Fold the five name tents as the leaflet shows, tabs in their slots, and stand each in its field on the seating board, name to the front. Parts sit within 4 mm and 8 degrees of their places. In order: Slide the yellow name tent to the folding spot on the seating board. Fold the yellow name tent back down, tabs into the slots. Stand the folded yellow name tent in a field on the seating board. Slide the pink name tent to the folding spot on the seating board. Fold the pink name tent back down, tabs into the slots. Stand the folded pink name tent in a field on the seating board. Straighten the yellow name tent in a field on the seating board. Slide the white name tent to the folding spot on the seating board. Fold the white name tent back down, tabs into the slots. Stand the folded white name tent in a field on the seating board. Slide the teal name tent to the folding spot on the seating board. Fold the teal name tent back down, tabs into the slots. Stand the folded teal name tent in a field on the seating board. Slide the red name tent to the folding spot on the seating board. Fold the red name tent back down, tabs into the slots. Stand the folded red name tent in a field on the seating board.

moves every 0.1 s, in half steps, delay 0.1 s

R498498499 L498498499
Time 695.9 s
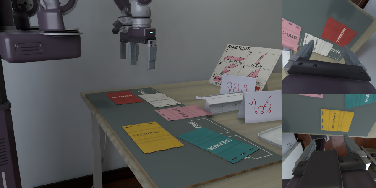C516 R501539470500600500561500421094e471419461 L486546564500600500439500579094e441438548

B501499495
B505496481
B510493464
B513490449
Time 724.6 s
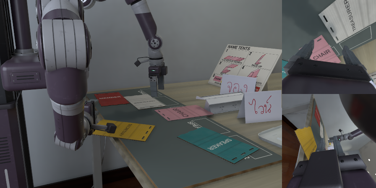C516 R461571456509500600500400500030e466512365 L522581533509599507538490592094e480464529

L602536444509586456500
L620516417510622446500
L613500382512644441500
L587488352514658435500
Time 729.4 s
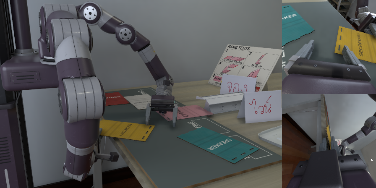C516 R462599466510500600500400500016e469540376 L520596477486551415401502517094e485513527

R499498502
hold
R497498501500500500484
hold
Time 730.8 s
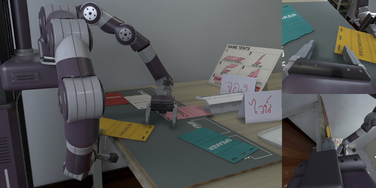C516 R462598466510498599510401497002e470540376 L520596477486551415401501517094e485513527

R501480503509502530500
R502480501510500531500
R503480499510500531500
R504480499510500531500
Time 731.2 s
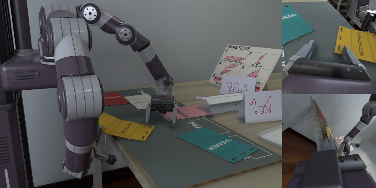C516 R462594466511494599532406490002e469539375 L520596477486551415401501517094e485513527

R505482498509500530500
R507480498509500530500
R507480498509500530500
R508480496508500532500
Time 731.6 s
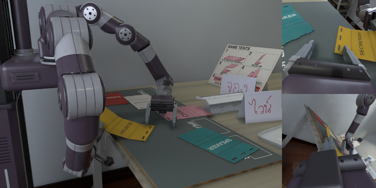C516 R464590465513489599552416484002e470538375 L520596477486551415401502517094e485513527

R508482496510502533500
R507484498510502531500
R509484499509502530500
R509482499509500530500
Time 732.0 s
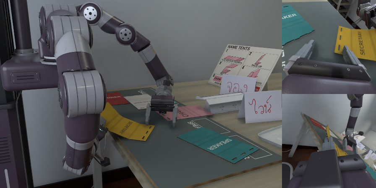C516 R466586464516486598570432479002e470536374 L520596477486551415401501517094e485513527

R511480498509500530500
R514478496510500533500
R516478497510500533500
R516478497509502530500
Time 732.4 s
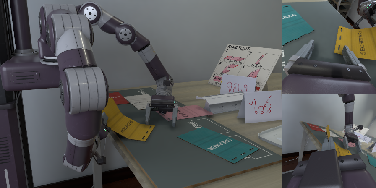C516 R469582463520483597585454475002e473533374 L520596477486551415401501517094e485513527

R518478498509502530500
R518482496509500530500
R516486495510500527500
R514488496507500522500
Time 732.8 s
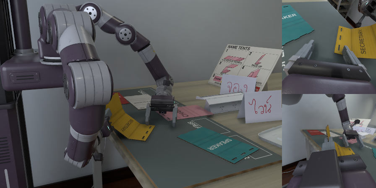C516 R472578463524482596592473472002e475531373 L520596477486551415401502517094e485513527

R511490498504500518500
R509492499502500511500
R504496499502502507500
R500498500
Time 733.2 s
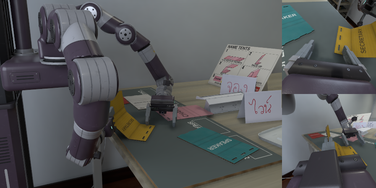C516 R475576462526481595595487472002e477529374 L520596477486551415401502517094e485513527

hold
hold
R503496499501500504500
R507494498503500510500
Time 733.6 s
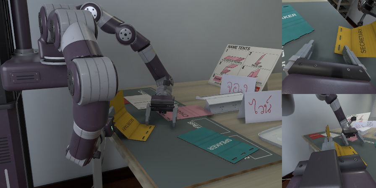C516 R475576461526481594595488471002e476529374 L520596477486551415401501517094e485513527

R511492498503500516500
R516488495505500521500
R523486495506500525500
R525486494507502528500
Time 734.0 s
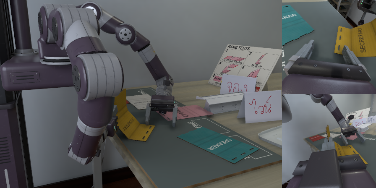C516 R479573460529481594596504472002e480526374 L520596477486551415401502517094e485513527

R527488495509502530500
R530488493510500533500
R530490493510500533500
R530492493509500530500
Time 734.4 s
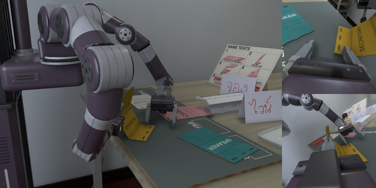C516 R485571458533481592592528473002e485523376 L520596477486551415401502517094e485513527

R530494491509502530500
R531496490508502532500
R530498491508500532500
R530500491509500530500
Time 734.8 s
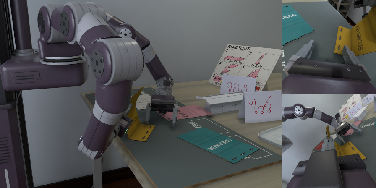C516 R491570457537483591584547475002e488520377 L520596477486551415401501517094e485513527

R530504491510500531500
R530506491510502533500
R530508493508502532500
R530508493509500530500
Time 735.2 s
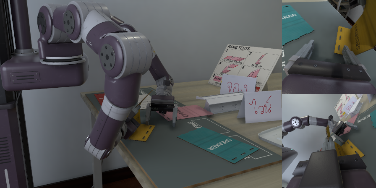C516 R499571454541486590569570479002e494517380 L520596477486551415401502517094e485513527

R530512493509500530500
R528514493509500530500
R522514493507500528500
R515512494507500522500
